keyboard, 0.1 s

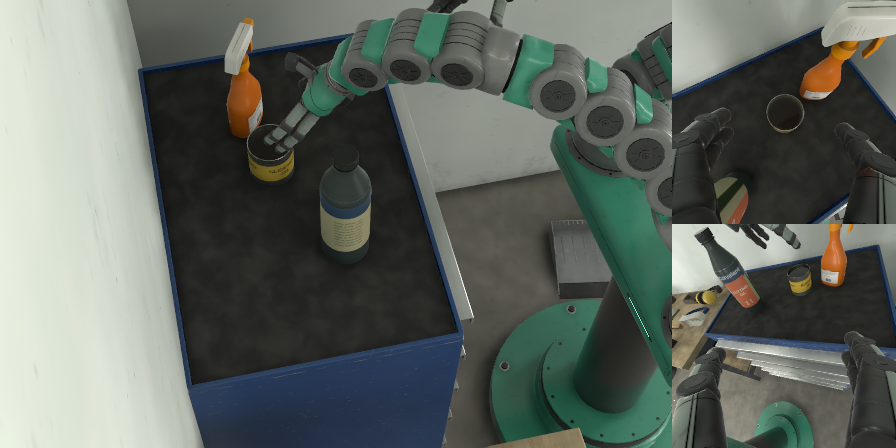R 204 1467 1308, -62 59 -52, -46 26 85, 126, tips 0 -75 146, 12 74 147, -12 74 147. L -83 1478 1140, -53 82 19, 34 0 94, 115, tips 0 66 145, 12 -65 146, -12 -65 146. Camera 1669, -1 85 53, 100 1 0

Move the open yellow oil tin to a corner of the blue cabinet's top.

L> d5 f20 w1 q2 j1 x1
